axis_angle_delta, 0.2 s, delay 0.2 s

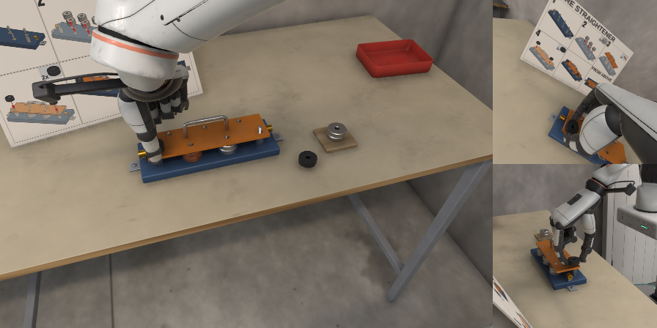R 642 342 72, -1 0 -100, 100 -10 -1, 18, tips 21 39 177, 21 93 178, 10 64 88, -15 61 79, -31 59 72. Camera 139 359 507, 65 -25 -72, -36 -93 0

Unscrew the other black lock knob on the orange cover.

position: 0.0 0.0 0.0; gripper: 2.4; thumb: 0.0 -0.3 -0.1; index: 0.0 0.4 0.0; middle: 0.0 -0.1 0.6; ring: 0.0 0.0 0.4; little: 0.1 -0.2 0.5
